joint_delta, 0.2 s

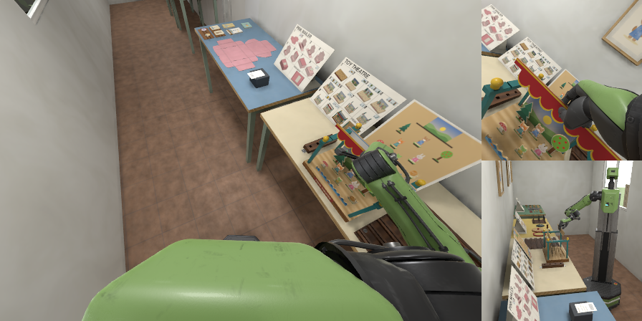R joints -9 54 129 -92 70, 428 -435 1080, 17 -27 -95, 64 -70 32, 0, tips 20 59 114, 22 71 127, 4 65 129, -9 33 67. Torso joints 842. Base. Camera 117 2 1581, 51 2 -86, 3 -100 0

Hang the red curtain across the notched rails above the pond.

R502502502496500500t502516487i500490498m500491497r500500499 T473 B500500500
